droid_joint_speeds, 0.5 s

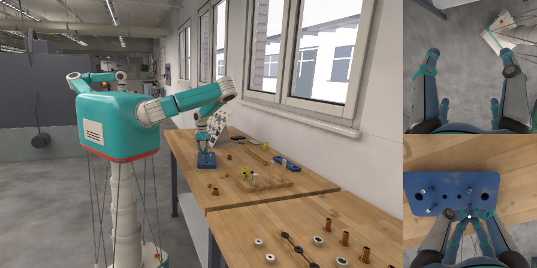R joints 101 65 -114 124 -92 58 81, 376 -262 77, 4 -6 -100, -99 10 -5, 3, tips 0 -9 123, 8 0 123, 0 7 123, -8 0 123. L joints 67 109 -46 129 -63 94 -48, 290 400 278, 0 0 -100, 0 -100 0, 126, tips 0 73 123, 73 0 123, 0 -73 123, -73 0 123. Torso joints 502. Base. Camera -614 -1068 529, 74 62 -26, 64 -77 1

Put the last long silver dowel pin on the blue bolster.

[-0.05, -0.04, -0.01, -0.02, -0.06, -0.03, 0.04, 1.00, 0.000, 0.000, 0.000, 0.000, 0.000, 0.000, 0.000, 0.000, 0.000, 0.000, 0.000, 0.000, 0.00, 0.00, 0.00, 0.00, 0.00, 0.00, 0.00, 0.00, 0.000, 0.000, 0.000, 0.000, 0.000, 0.000, 0.000, 0.000, 0.000, 0.000, 0.000, 0.000, 0.000, 0.000, 0.000, 0.000]
